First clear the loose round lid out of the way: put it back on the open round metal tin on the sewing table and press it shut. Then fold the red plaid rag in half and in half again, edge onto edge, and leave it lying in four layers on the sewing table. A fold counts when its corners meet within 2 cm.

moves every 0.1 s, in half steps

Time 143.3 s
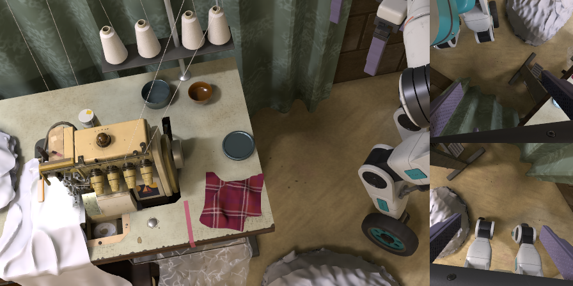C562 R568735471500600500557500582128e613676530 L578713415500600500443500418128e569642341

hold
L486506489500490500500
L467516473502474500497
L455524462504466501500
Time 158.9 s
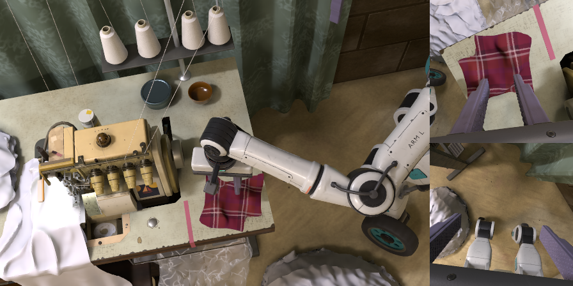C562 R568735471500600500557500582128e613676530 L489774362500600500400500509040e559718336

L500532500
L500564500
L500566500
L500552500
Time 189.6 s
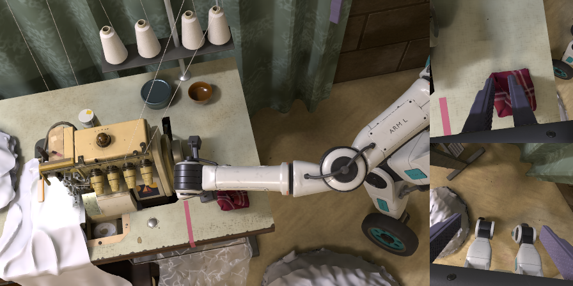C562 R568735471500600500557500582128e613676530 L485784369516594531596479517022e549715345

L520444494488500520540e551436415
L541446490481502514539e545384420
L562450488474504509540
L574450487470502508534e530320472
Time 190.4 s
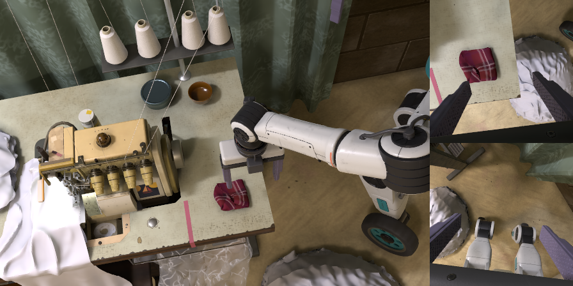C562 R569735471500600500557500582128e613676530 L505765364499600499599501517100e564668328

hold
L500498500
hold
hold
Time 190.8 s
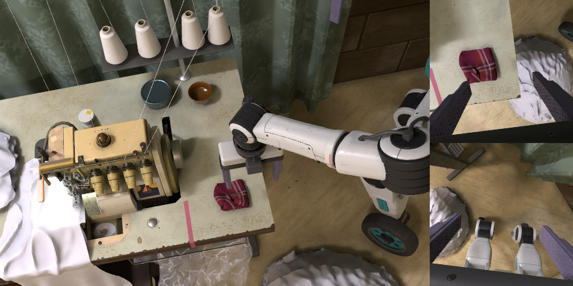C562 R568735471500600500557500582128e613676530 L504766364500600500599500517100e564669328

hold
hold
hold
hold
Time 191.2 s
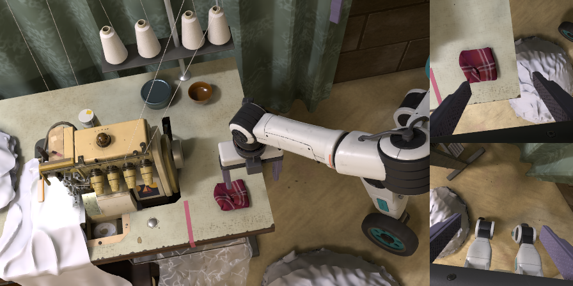C562 R568735471500600500557500582128e613676530 L504766364500600500599500517100e564669328

hold
hold
hold
hold
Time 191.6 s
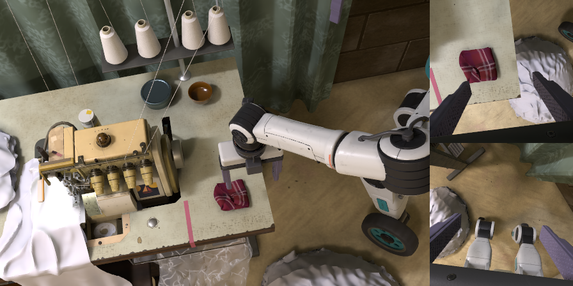C562 R568735471500600500557500582128e613676530 L504766364500600500599500517100e564669328

done
